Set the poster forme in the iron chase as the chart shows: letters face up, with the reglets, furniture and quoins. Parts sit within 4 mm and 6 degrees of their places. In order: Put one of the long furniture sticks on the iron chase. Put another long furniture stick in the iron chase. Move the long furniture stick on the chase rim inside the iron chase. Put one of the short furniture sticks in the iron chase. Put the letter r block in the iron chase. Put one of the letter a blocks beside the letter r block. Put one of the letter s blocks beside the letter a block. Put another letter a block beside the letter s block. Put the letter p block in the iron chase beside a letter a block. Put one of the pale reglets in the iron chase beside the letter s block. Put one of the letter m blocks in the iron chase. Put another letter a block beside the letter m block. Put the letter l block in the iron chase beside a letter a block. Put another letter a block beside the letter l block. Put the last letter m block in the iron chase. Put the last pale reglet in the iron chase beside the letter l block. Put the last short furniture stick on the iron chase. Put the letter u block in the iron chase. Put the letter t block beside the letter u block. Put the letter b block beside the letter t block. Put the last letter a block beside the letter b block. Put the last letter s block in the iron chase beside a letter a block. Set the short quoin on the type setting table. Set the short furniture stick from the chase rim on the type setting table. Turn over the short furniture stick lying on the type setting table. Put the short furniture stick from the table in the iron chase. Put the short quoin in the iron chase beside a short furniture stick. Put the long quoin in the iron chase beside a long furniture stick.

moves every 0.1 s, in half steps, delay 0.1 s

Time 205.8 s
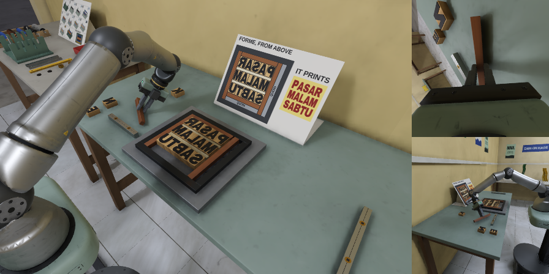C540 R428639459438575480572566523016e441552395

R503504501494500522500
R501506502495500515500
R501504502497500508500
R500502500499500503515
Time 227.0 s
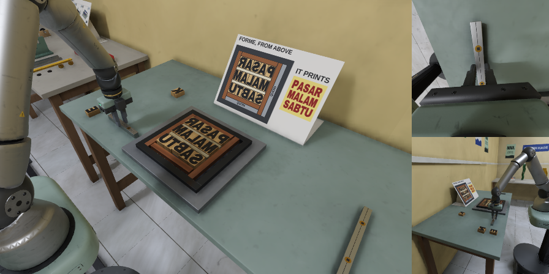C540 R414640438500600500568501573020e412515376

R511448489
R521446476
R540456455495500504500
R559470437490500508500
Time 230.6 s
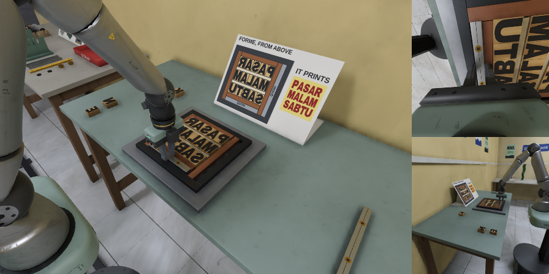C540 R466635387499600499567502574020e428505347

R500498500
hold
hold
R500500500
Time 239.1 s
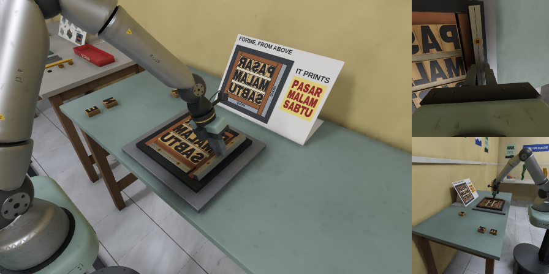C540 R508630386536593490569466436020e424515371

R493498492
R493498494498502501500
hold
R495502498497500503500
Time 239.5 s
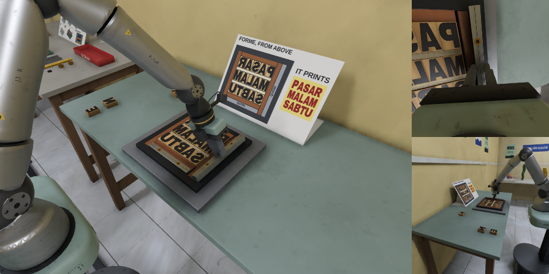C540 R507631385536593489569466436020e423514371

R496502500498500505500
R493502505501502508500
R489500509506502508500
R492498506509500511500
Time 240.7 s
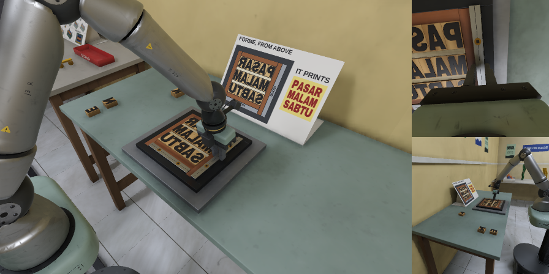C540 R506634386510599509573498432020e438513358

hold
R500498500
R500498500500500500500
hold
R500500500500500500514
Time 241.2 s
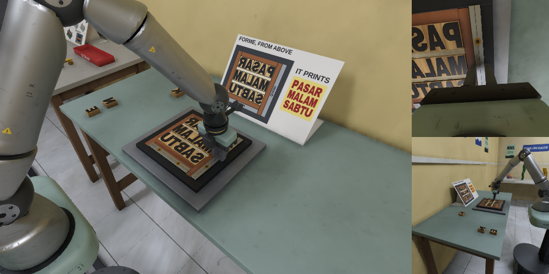C540 R506635386509599510573501432020e440514356

R500500500500500500504
R499498498
R499488498
R499476498
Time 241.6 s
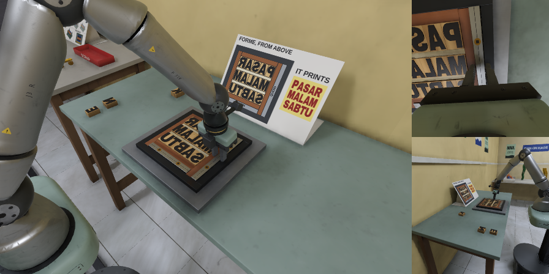C540 R506634386509599510573501432024e440513356

R500456500
R503438501
R500418500
R497406499500500500516
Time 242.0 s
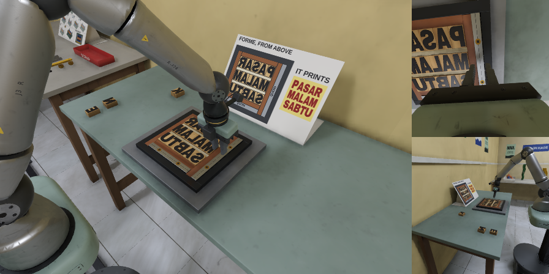C540 R507625386509599511573500432024e436510353

R493402494
R489406489
R484418483
R479434480
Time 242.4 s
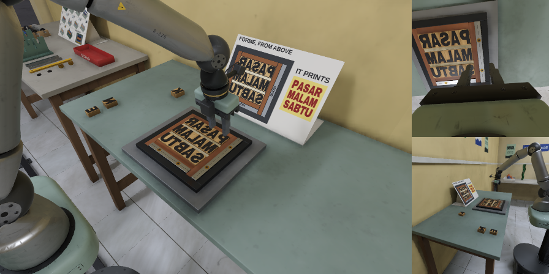C540 R505603385509599511573500432040e426503345

R486450486
R493466494
R499484498
hold
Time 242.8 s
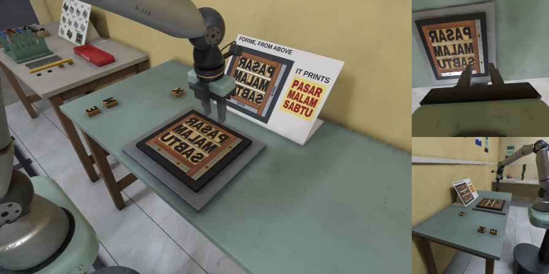C540 R502591382509599511573500432040e421500339

R500500500
hold
hold
hold
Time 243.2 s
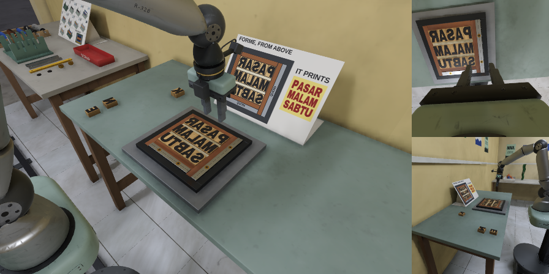C540 R502591382509599511573500432040e420500339

hold
hold
hold
hold
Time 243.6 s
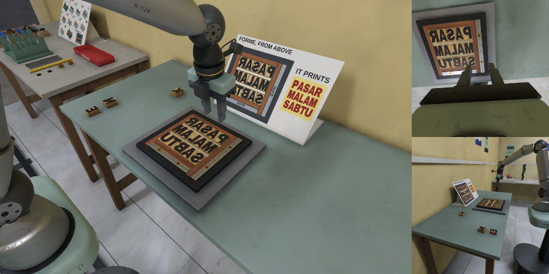C540 R502591382509599511573500432040e420500339

done
